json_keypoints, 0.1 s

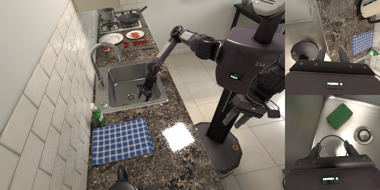R 263 -576 807, 43 -20 -88, -43 -91 0, 79. L 414 20 1164, 33 -23 -91, 43 -82 37, 42. Camera 884 -23 1733, -53 -45 -72, -58 81 -9
{"right": {"points": [211.5, -551.7, 912.6, 283.6, -531.0, 806.7, 241.6, -620.4, 806.7]}, "left": {"points": [374.3, 48.2, 1273.4, 427.9, -5.4, 1175.3, 401.1, 45.6, 1152.4]}}

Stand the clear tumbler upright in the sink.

{"right": {"points": [211.8, -551.7, 908.4, 281.8, -535.7, 802.6, 244.2, -615.8, 802.6]}, "left": {"points": [374.3, 48.3, 1273.4, 427.9, -5.3, 1175.3, 401.1, 45.7, 1152.4]}}
